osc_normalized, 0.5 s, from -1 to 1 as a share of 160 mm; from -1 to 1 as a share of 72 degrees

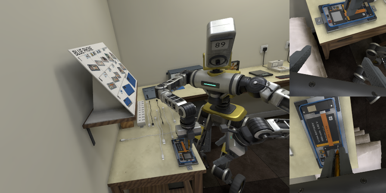R 454 82 62, 0 0 -100, -82 58 0, 9. L 410 206 68, 24 -56 -79, -92 -39 0, 110. Base. Camera 899 425 612, -51 -75 -41, -77 62 -17

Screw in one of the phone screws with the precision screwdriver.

[-0.002, 0.006, -0.012, 0.000, 0.000, 0.000, 1.00, 0.000, 0.000, 0.000, 0.000, 0.000, 0.000, -1.00, 0.000, 0.000, 0.000]
